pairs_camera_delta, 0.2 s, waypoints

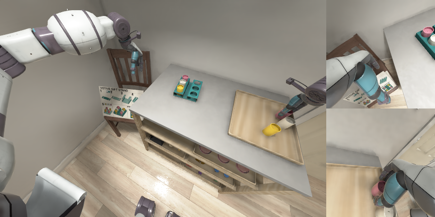R 675 12 594, 0 62 78, 90 -34 27, 62, tips 21 17 153, 30 99 154, 5 99 154. L -167 -250 713, -3 87 49, -23 47 -85, 68, tips 22 2 154, 22 -118 154, 9 -54 93. Base. Head 22 52. Camera 1376, 0 -61 -79

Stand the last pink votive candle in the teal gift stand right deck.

R: position x=+0 y=+0 z=+0 grip=-4 thumb thumb_x=+0 thumb_y=+3 thumb_z=+0 index index_x=+0 index_y=-4 index_z=+0 middle middle_x=+0 middle_y=-3 middle_z=+0 | L: position x=+0 y=+0 z=+0 grip=-1 thumb thumb_x=+0 thumb_y=+0 thumb_z=+0 index index_x=+0 index_y=+0 index_z=+0 middle middle_x=+0 middle_y=+0 middle_z=+0 | base forward=+0 left=+0 turn_left=+0.0 | head pan=-0.1 tilt=-0.1
